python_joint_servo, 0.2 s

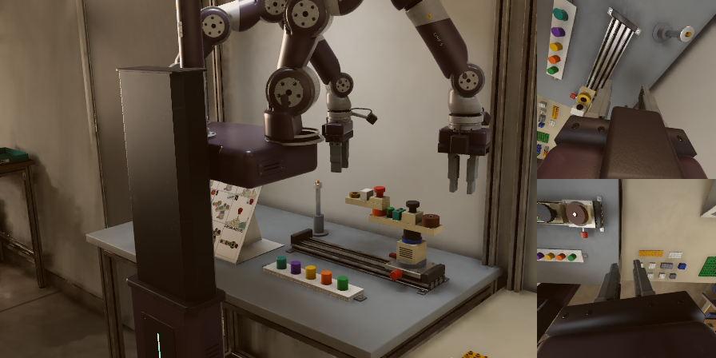R joints 58 13 37 97 0 32 109, 251 -490 282, 0 0 -100, 22 -98 0, 25. L joints -36 30 31 87 1 33 145, 392 -55 241, -1 -1 -100, 94 34 -1, 49. Torso joints 916. Base. Camera -913 -1080 623, 69 69 -24, 70 -71 -3
right.servo_j([1.009, 0.231, 0.651, 1.701, 0.006, 0.556, 1.908])
right.gripper.move(0.025)
left.servo_j([-0.627, 0.521, 0.537, 1.511, 0.016, 0.572, 2.530])
left.gripper.move(0.049)
torso.move(0.916)
base.move(0.000, 0.000, 0.000)

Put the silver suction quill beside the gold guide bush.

right.servo_j([1.009, 0.230, 0.652, 1.702, 0.004, 0.555, 1.910])
left.servo_j([-0.506, 0.503, 0.554, 1.540, -0.005, 0.543, 2.558])
